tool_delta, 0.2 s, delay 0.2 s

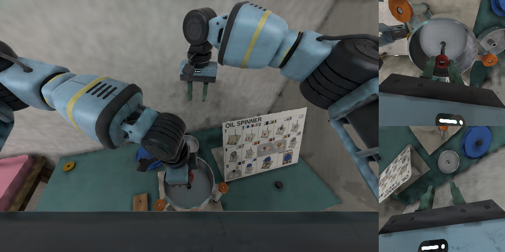R 29 274 395, 0 100 0, -99 0 15, 38. L -6 401 153, 20 98 0, 2 0 100, 31. Base. Camera 636, 0 74 67, 100 0 0

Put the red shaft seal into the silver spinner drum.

R500500500 L511500546500500500469
